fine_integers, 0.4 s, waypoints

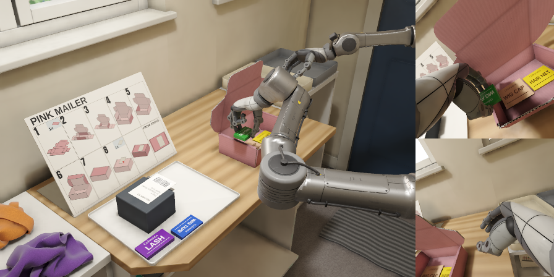R 722 -285 986, 27 74 -62, 94 -34 0, 32, tips 15 26 134, 25 75 135, 6 74 136, -11 75 131. L 708 79 918, 2 0 -100, -100 9 -2, 41, tips 14 -22 134, 26 -79 135, 7 -79 135, -11 -47 60. Base. Camera 169 1099 1591, 48 -71 -52, -83 -56 0
72176,-28531,98607,-20041,-14013,-9776,3187,1459,2648,13427,2476,7465,13548,617,7446,13565,-1084,7505,13098,70770,7892,91800,-21046,23096,-210,4056,1393,-2208,13363,2593,-7881,13505,696,-7886,13507,-1075,-4691,6020,0,0,0

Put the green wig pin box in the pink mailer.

72169,-28529,98608,-20039,-14016,-9776,3213,1476,2653,13429,2428,7499,13525,614,7448,13579,-1083,7507,13094,70320,-5102,90128,-21034,23112,-236,2611,1456,-3292,13189,2532,-7301,13405,671,-7294,13365,-1073,-4617,6053,-4,-4,-5
